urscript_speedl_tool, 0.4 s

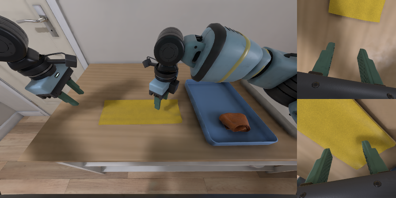R 52 306 257, 0 100 0, 56 0 83, 53. L -267 273 250, 13 98 14, 0 14 -99, 41. Base. Head 0 49. Camera 1144, 0 75 66, 100 0 0

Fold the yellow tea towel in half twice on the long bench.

speedl(in_tool([0.055, -0.033, 0.009, 0.00, -0.01, 0.68]), a=5) # right
rq_move(123) # right
speedl(in_tool([-0.027, -0.006, -0.015, 0.00, 0.06, -0.01]), a=5) # left
rq_move(172) # left
set_base([0.000, 0.000, 0.000])
set_head([0.00, 0.00])
